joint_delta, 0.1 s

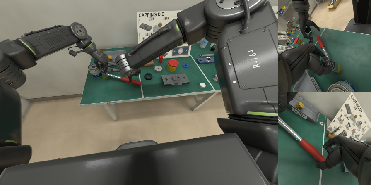R joints 116 10 -125 109 71 -72 124, 498 -20 81, 0 0 -100, 94 -35 0, 51, tips 12 7 105, 19 71 105, 6 71 105, -9 34 55, -18 33 50. L joints 97 31 -105 66 128 -76 -84, 575 149 96, 8 14 -99, 36 92 16, 19, tips 13 -16 104, 13 -57 105, 5 -37 53, -8 -36 47, -18 -35 43. Torso joints 585. Base. Camera 124 -8 492, 54 -7 -84, -13 -99 0

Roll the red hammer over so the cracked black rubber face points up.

R500500500500500500500501t500500500i500500500m500500500l499500500 L496482501467506476490485t500485497i502515495m500500500r500501500l500500500 B500500500
